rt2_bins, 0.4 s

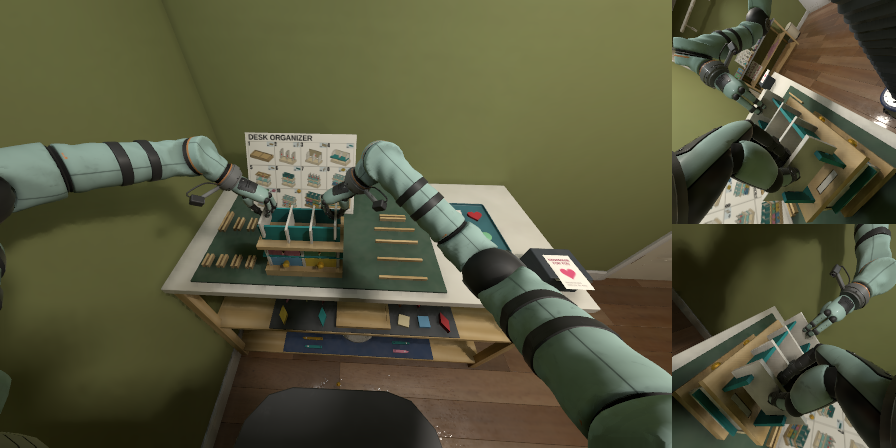R 542 23 1025, 18 0 -98, 1 100 0, 1, tips 13 31 104, 18 45 105, 3 45 105. L 542 213 1027, 18 -1 -98, 1 100 0, 1, tips 13 -31 104, 17 -45 105, 4 -45 105. Base. Camera 109 4 1442, 69 3 -72, 4 -100 0

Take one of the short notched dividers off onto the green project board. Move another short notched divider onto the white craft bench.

0 128 128 135 128 128 128 254 128 128 128 128 128 128 128 128 128 129 128 134 128 128 128 255 128 128 128 128 128 128 128 128 128 128 128 128
